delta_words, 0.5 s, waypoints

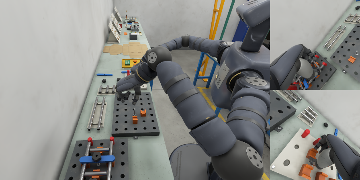R 14 597 1015, 0 100 0, -100 0 -5, 14, tips 15 27 124, 16 67 125, 7 44 72, -10 40 64, -22 39 58. L -21 369 458, 0 100 0, 95 0 -30, 17, tips 15 -25 125, 15 -69 125, 7 -43 75, -10 -40 66, -22 -39 60. Base. Camera 1504, 1 57 82, 100 -1 0

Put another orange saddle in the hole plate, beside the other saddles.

R left 2 up 61 near 16 close 14t501514496i502486496m500500494r500500495l501500496 L right 0 close 1t500500500i500500500m500500500r500500501l500500500
